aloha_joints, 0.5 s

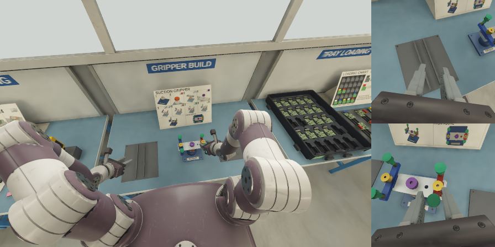R joints 14 0 89 88 144 39 3, 403 -188 149, 62 23 -75, 34 -94 0, 36. L joints 42 12 56 117 -65 -43 172, 342 255 200, 58 -31 -75, -48 -88 -1, 32. Torso joints 914. Base. Camera 16 -11 902, 60 -9 -80, -15 -99 0
[0.738, 0.209, 0.975, 2.049, -1.139, -0.759, 3.005, 0.34, 0.240, -0.004, 1.549, 1.538, 2.511, 0.676, 0.051, 0.38, 0.914, 0.000, 0.000, 0.000]

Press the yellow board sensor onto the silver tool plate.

[0.736, 0.208, 0.975, 2.049, -1.138, -0.759, 3.006, 0.34, 0.517, 0.083, 1.376, 1.552, 2.146, 0.645, 0.165, 0.38, 0.914, 0.000, 0.000, 0.000]
